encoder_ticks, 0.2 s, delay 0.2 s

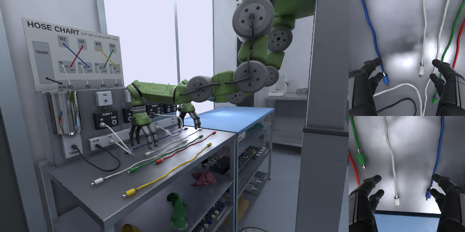R joints -15 13 33 62 122 147 136, 532 -72 894, -8 0 -100, 100 0 -8, 109, tips 19 -63 147, 18 62 147, -18 62 147, -18 -62 147. L joints 13 1 67 30 44 -127 32, 528 309 894, -8 1 -100, -100 0 8, 108, tips 19 62 147, 18 -62 147, -18 -63 147, -18 63 147. Torso joints 755. Base. Camera -96 816 1163, 63 -75 -18, -77 -64 -5
1878,2199,2420,2752,3436,3716,3598,109,19,-63,147,18,62,147,-18,62,147,-18,-62,147,2198,2055,2808,2391,2544,604,2409,108,19,62,147,18,-62,147,-18,-63,147,-18,63,147,755,0,0,2048

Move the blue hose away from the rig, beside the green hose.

1884,2283,2337,2730,3493,3617,3667,82,19,-53,147,18,43,145,-18,43,145,-18,-45,146,2196,2156,2717,2366,2505,671,2366,84,19,53,147,18,-45,146,-18,-45,147,-18,45,147,755,0,0,2048
